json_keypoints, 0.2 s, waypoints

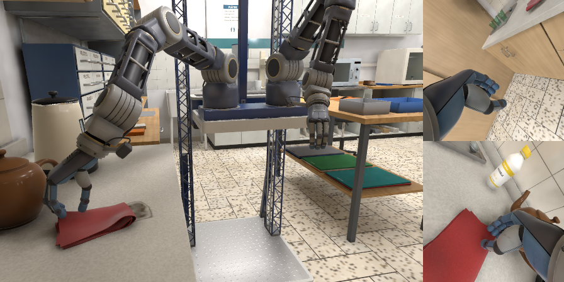R 761 -555 36, 0 -1 -100, 33 -94 1, 20, tips 13 23 104, 18 56 105, 4 56 105, -11 56 102. L 609 42 85, 16 -7 -98, -89 41 -17, 24, tips 12 -21 104, 18 -58 105, 3 -58 105, -11 -58 102. Camera 1283 -373 293, -95 18 -25, 19 98 -2
{"right": {"points": [760.7, -553.9, 155.8, 754.6, -536.6, 35.5, 767.7, -574.4, 36.1], "thumb": [12.6, 23.1, 104.3], "index": [17.9, 55.7, 105.1], "middle": [3.6, 55.7, 104.8], "ring": [-10.6, 56.4, 102.0]}, "left": {"points": [590.1, 50.2, 202.8, 589.5, 50.7, 80.8, 628.6, 32.7, 88.4], "thumb": [12.4, -21.3, 104.4], "index": [17.6, -57.6, 105.0], "middle": [3.0, -57.7, 105.3], "ring": [-10.5, -58.4, 102.4]}}

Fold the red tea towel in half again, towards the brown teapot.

{"right": {"points": [761.3, -553.4, 138.5, 755.1, -536.2, 18.3, 768.1, -573.7, 18.8], "thumb": [12.7, 23.3, 104.3], "index": [18.0, 55.8, 105.1], "middle": [3.7, 55.4, 104.6], "ring": [-10.6, 56.5, 102.0]}, "left": {"points": [589.1, 51.3, 202.6, 589.1, 51.7, 80.5, 628.7, 33.2, 88.6], "thumb": [12.3, -20.6, 104.6], "index": [17.6, -58.3, 104.8]}}
